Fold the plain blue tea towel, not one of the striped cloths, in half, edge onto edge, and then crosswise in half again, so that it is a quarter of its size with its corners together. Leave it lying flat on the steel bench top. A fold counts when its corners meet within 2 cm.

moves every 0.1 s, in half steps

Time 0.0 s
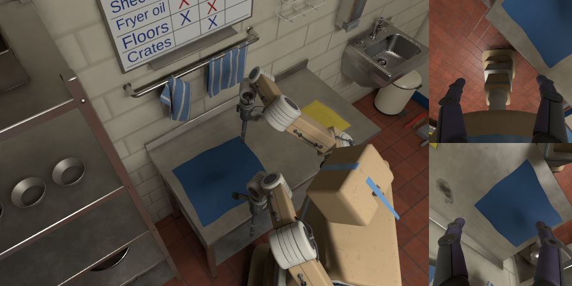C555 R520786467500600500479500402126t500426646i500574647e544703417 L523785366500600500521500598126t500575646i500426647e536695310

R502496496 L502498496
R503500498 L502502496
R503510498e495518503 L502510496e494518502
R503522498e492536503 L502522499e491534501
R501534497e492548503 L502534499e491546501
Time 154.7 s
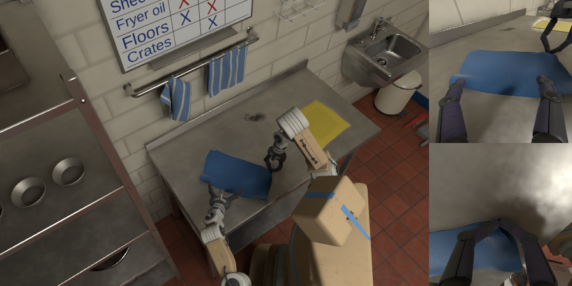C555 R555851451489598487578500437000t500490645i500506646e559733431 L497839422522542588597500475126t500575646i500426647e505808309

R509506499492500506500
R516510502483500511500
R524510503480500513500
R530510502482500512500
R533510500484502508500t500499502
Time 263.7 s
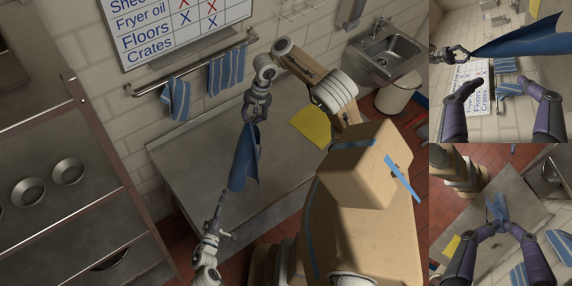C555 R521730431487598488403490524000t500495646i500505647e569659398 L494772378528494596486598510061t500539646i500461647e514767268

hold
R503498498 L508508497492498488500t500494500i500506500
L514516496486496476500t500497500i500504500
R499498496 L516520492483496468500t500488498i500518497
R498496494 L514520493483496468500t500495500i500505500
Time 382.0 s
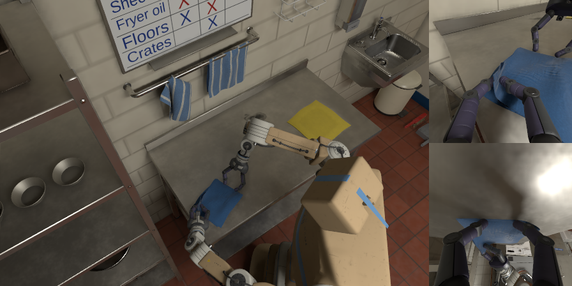C555 R504851430466582453581500442045t500469646i500530646e531749433 L468848402503543590600501496000t500506646i500491649e510793306

Rt500499500 L502482496500498500500
Ri500501501 L501484497
L498488497500496500500
Rt500499501 L499492498500496500500
Ri500502501 L499496498500496500500
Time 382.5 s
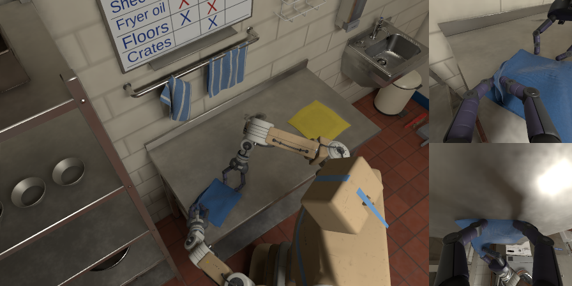C555 R504851430466582453581500442045t500469646i500530646e531749434 L467845402501544590600500499000t500506646i500491649e508792304

L499498498500496500500
Ri500502501 L498502497500494500500
L498504497
Rt500498500 L501506497500496500500
R503504498502500499500 L502506499
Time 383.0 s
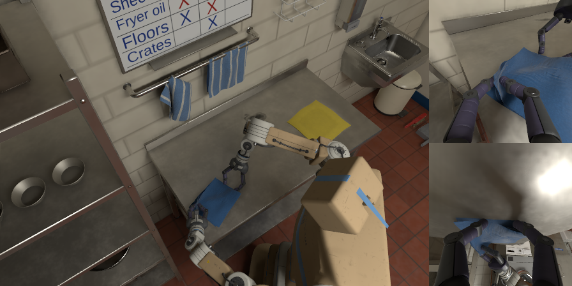C555 R504851430466582453581500442045t500469646i500531646e531749434 L466847402498544590600500503000t500506646i500491649e509793304

L501506497
L502502496
Ri500503501
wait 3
Ri500504501
hold
Ri500504502
L505490497
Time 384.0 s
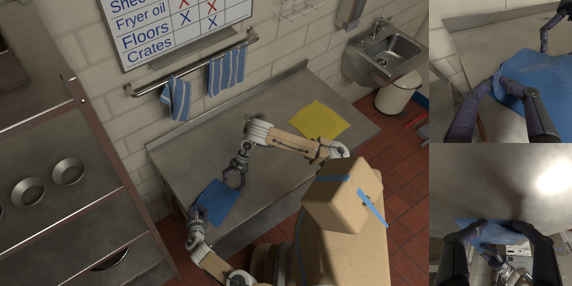C555 R504851430466582453581500442045t500468646i500530646e531749433 L465848402497544590600500503000t500506646i500491649e510793306

L507484496500498500500
Ri500505501 L507478496
L507476496
L506474498
L508474497
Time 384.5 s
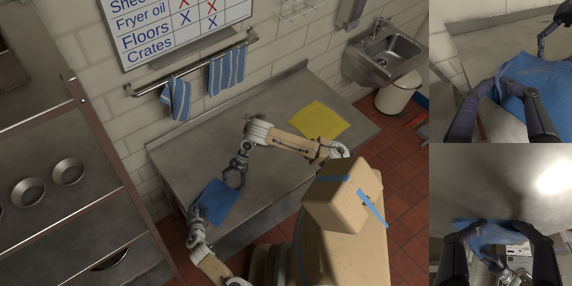C555 R504851430466582453581500442046t500468646i500530647e531749433 L466843402496544590600500504000t500506646i500491649e507793301

Ri500505501 L505476497
L503478498
L502482499
Ri500506501 L502486499
Rt500500501
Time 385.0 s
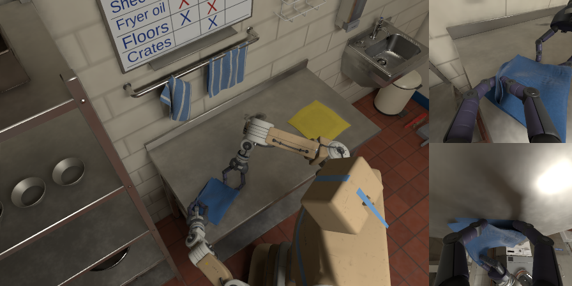C555 R504851430466582453581500442046t500468646i500530646e531749433 L466839402496544590600500504000t500506646i500491649e506791299

Ri500506502
hold
Rt500499500
hold
Ri500506501
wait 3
Rt500499500 L502500499
L500506500500498500500
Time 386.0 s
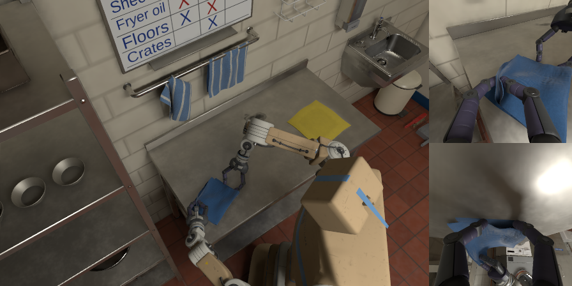C555 R504851430466582453581500442046t500469646i500531647e531749433 L466840403496544590600500504000t500506646i500491649e506791299

L500510500500496500500
L498514501501494502500
L499516503501494502500
L497518502500494500500
Ri500507501 L498516501500494500500
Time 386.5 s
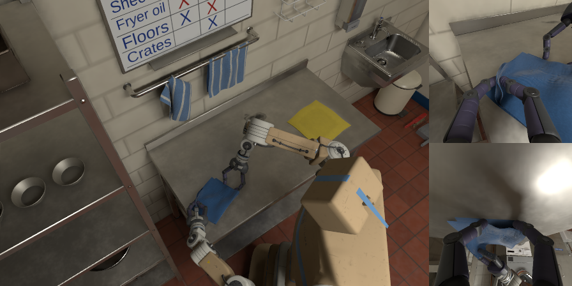C555 R504851430466582453581500442046t500468646i500531647e531749433 L464845404492544590600500509000t500506646i500491649e508793302

L498514501500494500500
L500514500
L502510499500496500500
L502508499
L501504497
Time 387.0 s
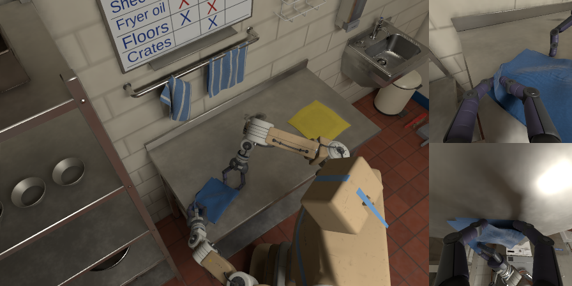C555 R504851430466582453581500441046t500469646i500531646e531749433 L463849405489544589599500512000t500506646i500491649e511795306

L503500498
hold
Ri500507502
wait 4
L506496494
hold
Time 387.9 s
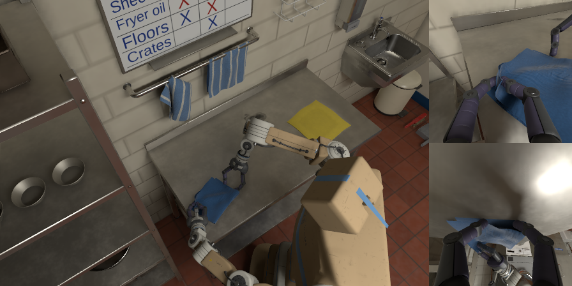C555 R504851430466582453581500442046t500469646i500531647e531749433 L463849405489544589599500512000t500506646i500491649e511795306

hold
hold
L505500497
L505506497
L505508497
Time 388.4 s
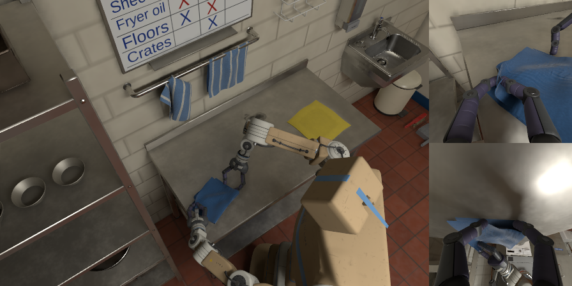C555 R504851430466582453581500442046t500469646i500531647e531749433 L463850405489544589599500512000t500506646i500491649e511795307

R503502498 L505504497
R503500498 L505502497
R503496498499502498500
R502492496498504497500i500507501 L504500495
R499490496497504495500i500504500
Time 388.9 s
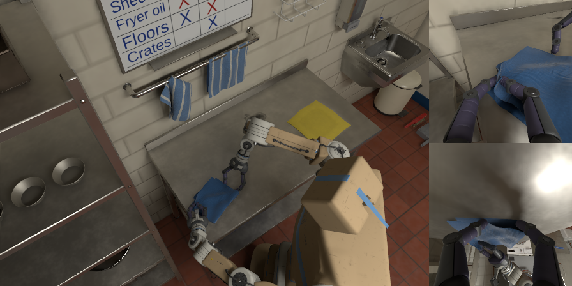C555 R504850429467582453580498440053t500468646i500537648e531749433 L463851405489543589599500512000t500506646i500491649e512796309

R499490496498504497500t500501500i500497499
R499494496499504498500i500494499
Ri500494499
hold
hold
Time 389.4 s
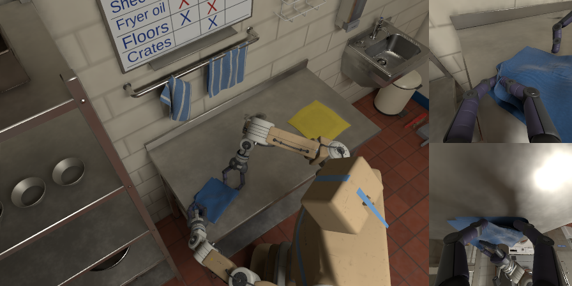C555 R504850429467582453579496439046t500469646i500531647e531748433 L463851405489543589599500512000t500506646i500491649e513795309

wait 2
R501500494499504498500t500488500i500511500
R503502491498508497500t500487500i500513500e495510489
R505502489498508497500e494512487
R504502492498506497500e494512487
R504500495t500498500
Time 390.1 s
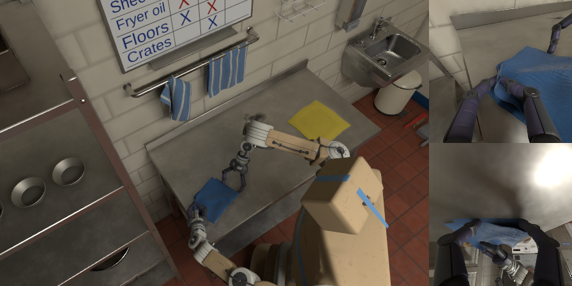C555 R504850428467582453575493435070t500457646i500543647e530749431 L463851405489543589599500512000t500506646i500491649e513795309

R504500495499502498500t500498500
hold
R501500497
hold
R499500498
hold
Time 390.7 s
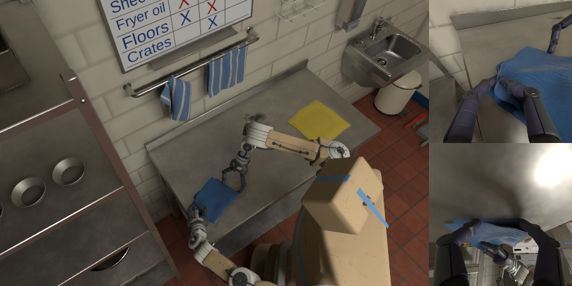C555 R504850428466582453575493434071t500456646i500544647e530749430 L463851405489543589599500512000t500506646i500491649e513795309

R498500501
R498500501t500498500
R498500501
R498500501
R498500501t500496501
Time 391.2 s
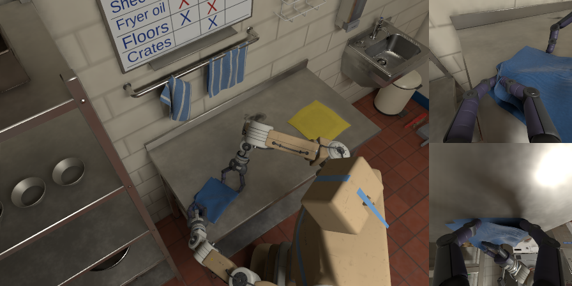C555 R503850428466582453575493434071t500457646i500544647e530750431 L463851405489543589599500512000t500506646i500491649e513795309

hold
hold
R503500501502494499500t500496500
R503500505502488499500
R504500507499482498500t500496500
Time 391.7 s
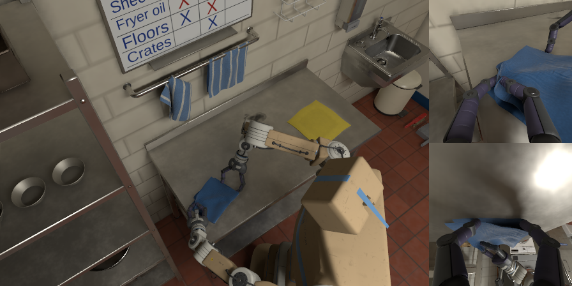C555 R503850429469582452578493438072t500455646i500544647e530750431 L463851405489543589599500512000t500506646i500491649e513795309

R504500507497478499500
R504498507497478495500
R503496505493480490500
R501494504490486485500t500498500
R499494503485494481500
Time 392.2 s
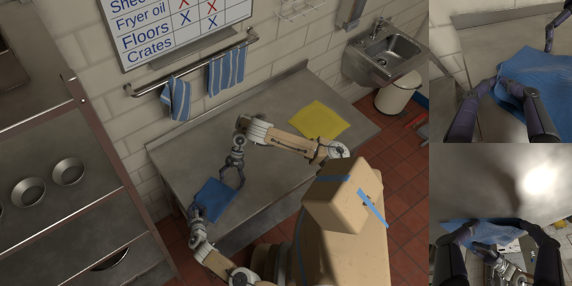C555 R503849431483580443586484452074t500454646i500544647e531754437 L463851405489543589599500512000t500506646i500491649e513795309

R497492499483502478500t500499500
R498492497483510475500
R498494494486518478500t500500501
R499496491489524483500
R499500488492528488500t500501500
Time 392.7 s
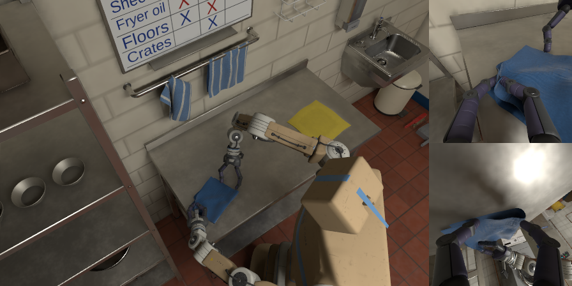C555 R502847430487575435575465444074t500454646i500544647e534757445 L463851405489543589599500512000t500506646i500491649e513795309

R501502487500528493500
R503504486506524498500
R504506488512520504500
R505508489516512509500
R506508491517508511500
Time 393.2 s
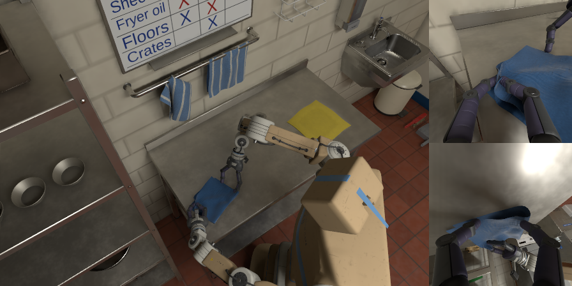C555 R501848428472579445565474429072t500456646i500544647e532751437 L463851405489543589599500512000t500506646i500491649e513795309

R506508494517504511500t500500501
R507508496516502509500
R505506497513500508500
R505506497509500506500t500499500
hold
